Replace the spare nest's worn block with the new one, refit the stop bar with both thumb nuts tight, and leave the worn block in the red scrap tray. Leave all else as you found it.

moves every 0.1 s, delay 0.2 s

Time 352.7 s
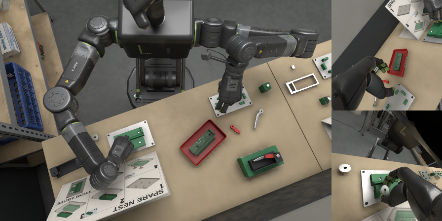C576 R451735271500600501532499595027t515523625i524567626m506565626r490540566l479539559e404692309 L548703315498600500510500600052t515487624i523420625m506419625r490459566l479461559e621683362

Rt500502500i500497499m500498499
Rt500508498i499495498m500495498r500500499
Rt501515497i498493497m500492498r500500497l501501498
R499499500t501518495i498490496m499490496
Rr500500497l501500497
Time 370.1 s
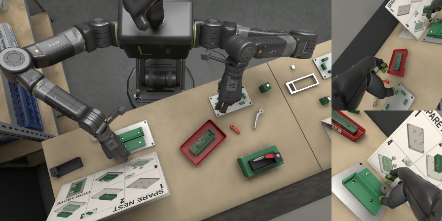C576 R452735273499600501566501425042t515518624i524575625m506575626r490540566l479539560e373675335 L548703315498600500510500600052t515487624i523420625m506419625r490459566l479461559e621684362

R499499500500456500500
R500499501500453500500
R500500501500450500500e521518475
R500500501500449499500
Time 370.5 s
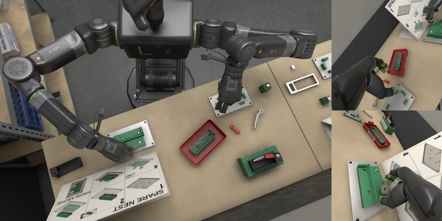C576 R451735272499600501594501467042t515518624i524575625m506575626r490540566l479539560e373683331 L548703315498600500510500600052t515487624i523420625m506419625r490459566l479461559e621684362

R500499501500449499500e534508471
R500500501500449500500
R500499500499449501500
R500499501499449501500e544500476
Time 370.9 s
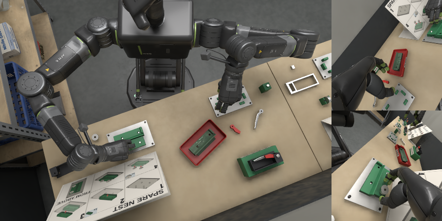C576 R451735272500600501594499535042t515518624i524575625m506575626r490540566l479539560e383689320 L548703315498600501510500600052t515487624i523420625m506419625r490459566l479461559e621683362

R499500501500454501500
R499501501500466501500
R499502501500479501500
R499501501499490501500
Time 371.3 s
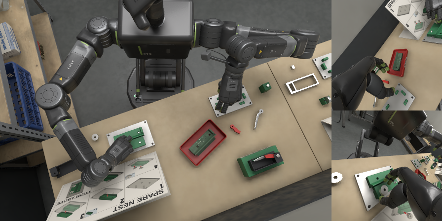C576 R451735271501600500550499587042t515518624i524575625m506575626r490540566l479539560e399690311 L548702315498600500510500600052t515487624i523420625m506419625r490459566l479461559e621683362

hold
hold
Rt500502500i500498500m500497500
Rt500505500i500495500m500494500
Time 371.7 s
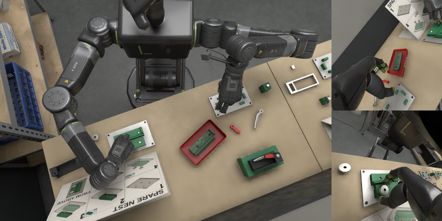C576 R451735271500600500532500595042t515518624i524575625m506575626r490540566l479539560e404691309 L548703315498600500510500600052t515487624i523420625m506419625r490459566l479461559e621683362

Rm500494500
Rt500505500i500495500m500494500
Rt500505500i500495500m500494500
Rt501500500i500495500m500494500
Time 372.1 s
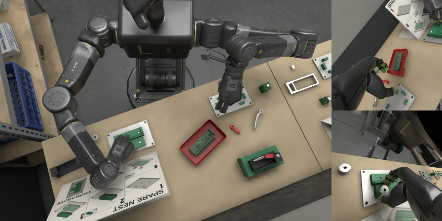C576 R451735271500600500532500595033t515522625i524572625m506569626r490540566l479539560e404691309 L548703315498600500510500600052t515487624i523420625m506419625r490459566l479461559e621683362

Rt500499500i500494500m500494500
Ri500494500m500494500
Ri500494500m500499499
R498500500i500494500
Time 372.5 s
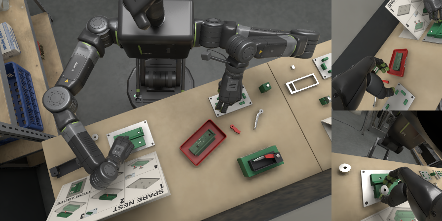C576 R451735271500600500532500595027t515522625i524567626m506563626r490540566l479539560e404691309 L548703315498600500510500600052t515487624i523420625m506419625r490459566l479461559e621683362

Ri500494500
Rt500505499i499498499m500497499
Rt501511498i498495498m500494498r500500499l500500499
Rt501517496i498492497m500491497r500500497l500500497
R499499500500504500500l501500497
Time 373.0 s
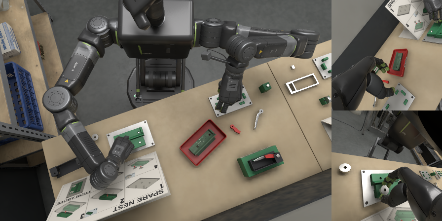C576 R451735271500600500533500595024t515524624i524562626m506563626r490540566l479539560e404691309 L548703315498600500510500600052t515487624i523420625m506419625r490459566l479461559e621683362

R499500500500511500500t501511497i499493497m500492497r500500497
R499500501500521500500t501512497i499492497m500491496r500500497l501501497e484498506
R499500501500531500500t501514497i499491497m499490496
R499499500500538500500t502516496m499490496r500500497l500500498
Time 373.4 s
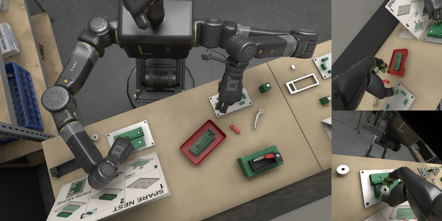C576 R451736271500600500542500591022t515526624i524561625m507563626r490540562l479539556e403691309 L548703315498600500510500600052t515487624i523420625m506419625r490459566l479461559e621683362

R499499500500541500500r500501497l500500498e466498519
R499499500499542500500l500500498
R499500500499543500500m500489496r500501498l500501498
R498500500500543499500e467495525
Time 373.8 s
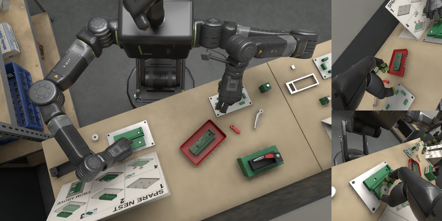C576 R451736272499600501581500559021t514526624i525561625m506563625r490541559l479540553e391691314 L548702315498600500510500600052t515487624i523420625m506419625r490459566l479461559e621683362

R498500500500542499500r500501498l500501499
R498500501500542500500
R498500501499542500500e479486524
R497500501499542500500
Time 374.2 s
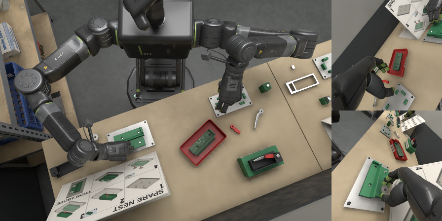C576 R451736272499600501600501497021t515526624i525561625m507563626r490542556l478541551e377687326 L548703315498600500510500600052t515487624i523420625m506419625r490459566l479461559e621683362

R497499501500542500500
R497500501500542499500e495476515
R497499501500540500500
R497500502500540500500e505478505
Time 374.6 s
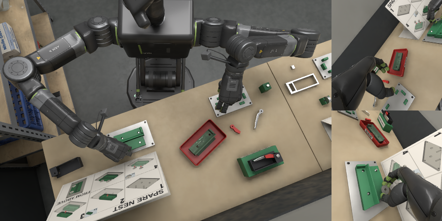C576 R452736272500600501586501448021t515527624i525561625m507563626r490542556l478541551e372682332 L548703315498600501510500600052t515487624i523420625m506419625r490459566l479461559e621683362

R498500502500540500500e507486499
R498500502500541500500
R498500502500541501500m499487494r499501499l500501500
R498500503500542501500
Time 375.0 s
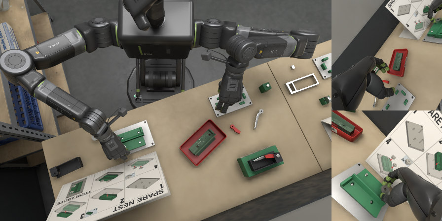C576 R452736272501600501540500408021t515527624i525561625m507563626r490542556l478541551e375672333 L548703315498600500510500600052t515487624i523420625m506419625r490459566l479461559e621683362

R498500503500542501500
R498500503500540500500
R498500503500532500500e526489485
R498500503500523501500
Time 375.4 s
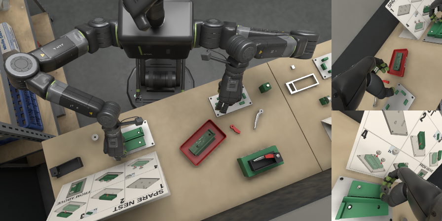C576 R452736272501600500491500400021t516527624i525561625m507563626r489543556l478542551e382669329 L548703315498600500510500600052t515487624i523420625m506419625r490459566l479461559e621683362

R498500503501512501500
hold
hold
Rt500513497i498492498m499489496
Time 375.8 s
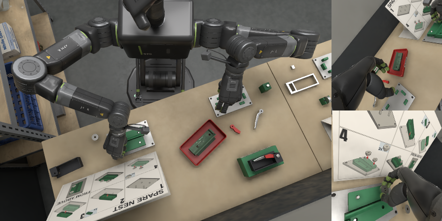C576 R453736272500600500465500407021t516527624i525561625m507563625r489543556l478542551e390665324 L548703315498600500510500600052t515487624i523420625m506419625r490459566l479461559e621683362

Rt500506499i499497499m499495498
Rt500499500i500500499m500501500
Ri500501500
Rt500498500i500501500m500501500
Rt500498500i500501500m500501500
Rt500496500i500503500m500503500
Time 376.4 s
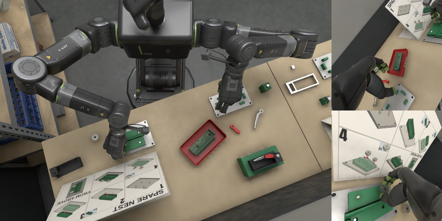C576 R452736272500600500464500407024t516525624i525564626m507565626r489543556l478542551e390665324 L548703315498600500510500600052t515487624i523420625m506419625r490459566l479461559e621683362

Rt499494500i499510499m500510499r500498504l501498503
Rt499496500i499511499m500508499r500499504l500499503
Ri499506500m500504500r500498507l501498505
Ri499501500
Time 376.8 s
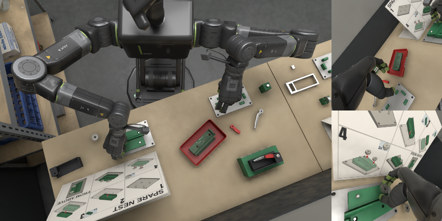C576 R452736272500600501464501407032t516522624i525568625m507570626r489542557l478541552e390666324 L548703315498600500510500600052t515487624i523420625m506419625r490459566l479461559e621683362

R500500502500504500500t498496500i499498500r500500504l500500502
R500502502500508500500t498496501r500500502l500500502
R500502501500508500500r500500502
Rt498495501l500500502
